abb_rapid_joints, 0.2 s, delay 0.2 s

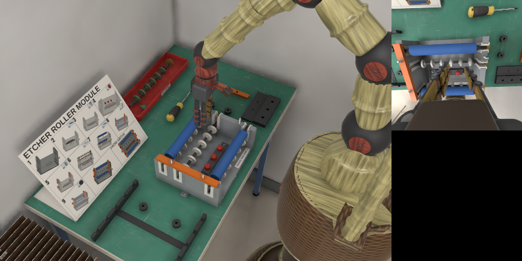R joints 5 9 38 99 1 34 -5, 528 -42 169, 0 1 -100, -1 -100 -1, 42. Torso joints 361. Base. Camera 95 818 1232, 31 -57 -76, -88 -48 0
MoveAbsJ [5.2,9.4,38.0,98.6,0.7,34.0,-5.4], vmax, fine, tool0;
g_MoveTo 42.0;
Set_torso [360.9];
Set_base [0.0,0.0,0.0];

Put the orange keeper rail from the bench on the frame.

MoveAbsJ [13.3,12.5,36.6,94.7,-0.1,36.0,-12.8], vmax, fine, tool0;
Set_base [-0.1,0.0,0.0];
